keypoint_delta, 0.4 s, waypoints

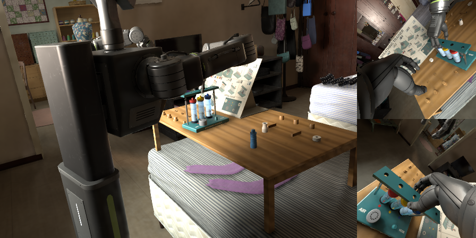R 65 312 1340, 1 100 1, -55 -1 84, 29, tips 13 18 105, 21 59 106, 5 59 105, -8 36 47, -18 35 42. L -100 216 1429, 1 100 0, -95 1 -32, 44, tips 12 -11 105, 20 -67 105, 5 -67 105, -8 -34 55, -18 -33 50. Base. Camera 698, -3 31 95, 99 10 0

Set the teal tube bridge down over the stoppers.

R499511500493500514510500489t502519496i499490498m500492498r500500500l501499501 L500500500504500501496500499t500500500i500501500m500500500l500500500 B500500500
